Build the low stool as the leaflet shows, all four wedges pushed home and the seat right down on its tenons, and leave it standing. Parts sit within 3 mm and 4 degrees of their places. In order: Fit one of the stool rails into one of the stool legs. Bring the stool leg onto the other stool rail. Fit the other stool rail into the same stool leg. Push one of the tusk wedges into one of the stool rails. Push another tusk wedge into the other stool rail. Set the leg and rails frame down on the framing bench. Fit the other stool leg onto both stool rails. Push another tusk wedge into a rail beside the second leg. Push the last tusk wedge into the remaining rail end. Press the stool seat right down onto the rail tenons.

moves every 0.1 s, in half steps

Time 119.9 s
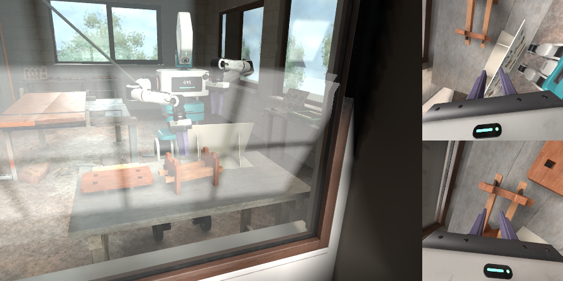C517 R468625582514597480440525576036e398557634 L507584640500600500425500566036e554525697

B435500492
B436500492
B439501493
B444501493
B450500494
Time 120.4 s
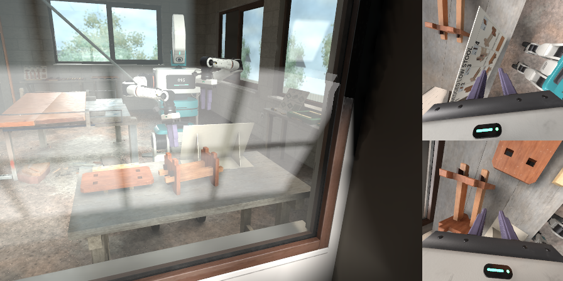C517 R452624613513597479442525578036e383557668 L493584670500600499427501568036e541525726

B459500495
B469500496
B480500498
B492500499
B505500494
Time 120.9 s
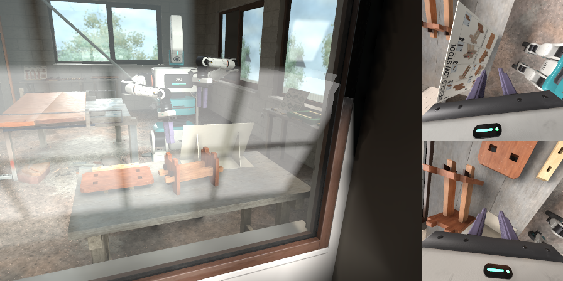C517 R446624624513597478443525578036e377557683 L487584681500600499427501569036e535525739

B518500483
B530499470
R496502497 L499502496 B541498459
R496502498 L497500496 B550498450
L496500496502502500500 B556497443
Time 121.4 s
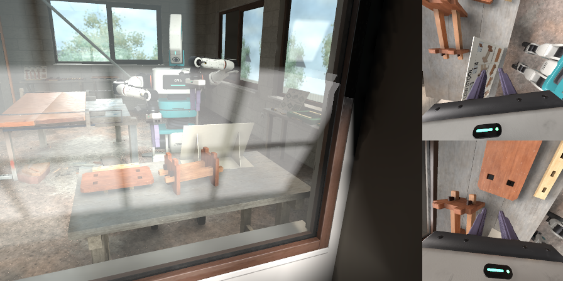C517 R427624604510597477455525586036e369557673 L476584654500600499438500578036e533525710

R500502498 B561497438
B563496436
B562496437
B557496441
B551497448
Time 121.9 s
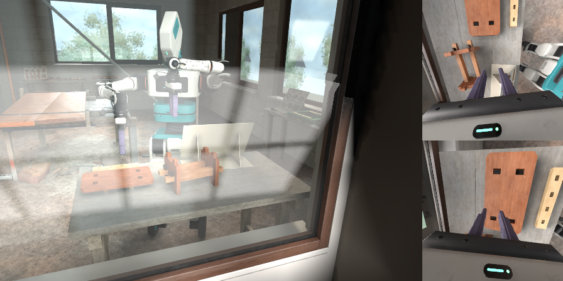C517 R390625578504597476476525594036e350557659 L450584615500600500459500591036e517525656

B543498456
B532499467
L503500503 B520500479
R503496503 L504498505
R505498503 L505498503
